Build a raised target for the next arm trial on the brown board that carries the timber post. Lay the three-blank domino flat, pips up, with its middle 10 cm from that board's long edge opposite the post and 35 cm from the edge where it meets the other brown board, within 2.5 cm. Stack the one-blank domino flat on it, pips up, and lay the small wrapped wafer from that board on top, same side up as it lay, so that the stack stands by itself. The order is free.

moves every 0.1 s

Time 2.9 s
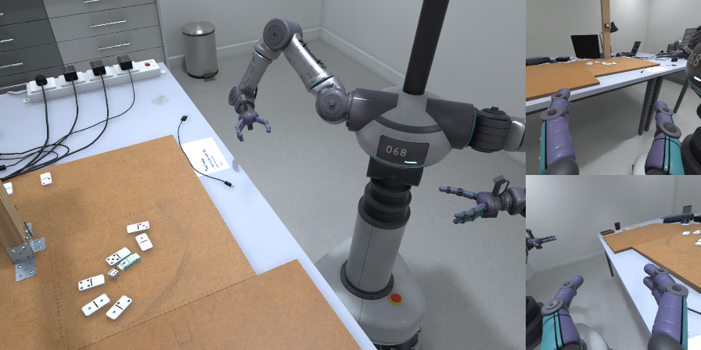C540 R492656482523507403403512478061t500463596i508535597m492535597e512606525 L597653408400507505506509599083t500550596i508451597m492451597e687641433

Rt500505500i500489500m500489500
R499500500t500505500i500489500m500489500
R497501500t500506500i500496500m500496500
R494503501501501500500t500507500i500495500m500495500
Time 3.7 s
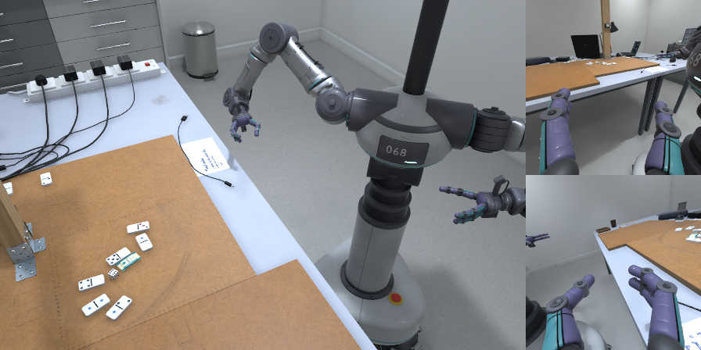C540 R486659483521511403403513481033t500475596i508519596m492519596e509609524 L597653408400507505506509599083t500550596i508451597m492451597e687641433

R477509500503503499500t500507499i500496499m500496499
R474510500503504500500t500499501i500505501m500505501
R472511498504504500500
R469511497504505500500
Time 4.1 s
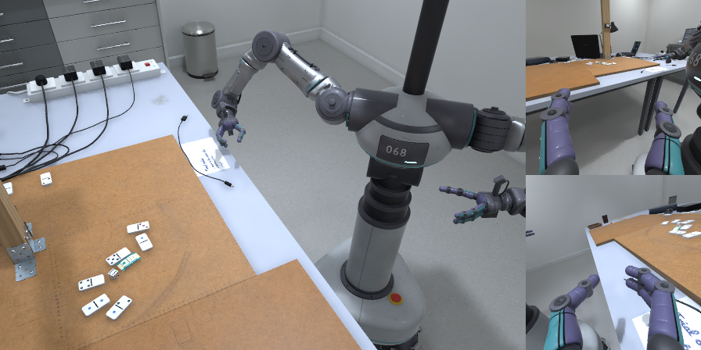C540 R475664483516515402402514486028t500479596i508519596m492519596e504615523 L597653408400507505506509599083t500550596i508451597m492451597e687641433

R466511496503506501500
R464511494503506501500
R462510491502506501500
R461508489501507501500
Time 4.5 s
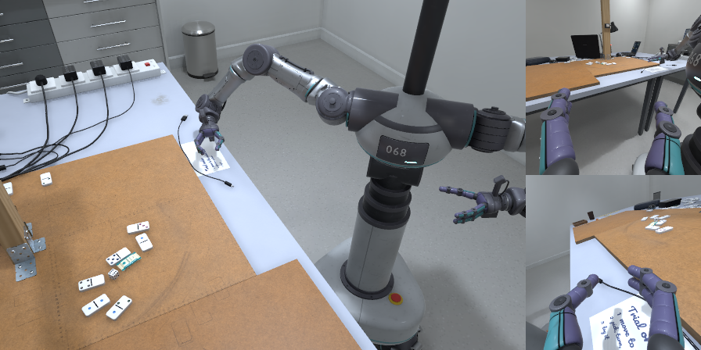C540 R459669480507520402401514495030t500479596i508520597m492520597e497623519 L597653408400507505506509599083t500550596i508451597m492451597e687641433

R461506487501508501500
R460505483500508502500
R459506476497510501500
R459509463494513499500
